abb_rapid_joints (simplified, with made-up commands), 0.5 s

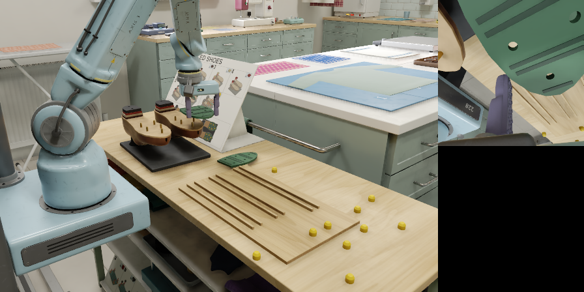R joints 36 30 62 129 -54 51 -28, 418 79 926, -1 -2 -100, 93 -37 0, 67. Torso joints 481. Base. Camera -160 -842 1258, 55 75 -37, 80 -59 -1
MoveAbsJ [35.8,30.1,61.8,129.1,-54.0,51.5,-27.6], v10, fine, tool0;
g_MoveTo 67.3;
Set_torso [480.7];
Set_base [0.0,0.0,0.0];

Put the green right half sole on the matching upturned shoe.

MoveAbsJ [24.6,34.0,59.4,128.0,-58.6,50.6,-20.3], v150, fine, tool0;
g_MoveTo 57.5;
Set_base [0.0,0.1,0.0];
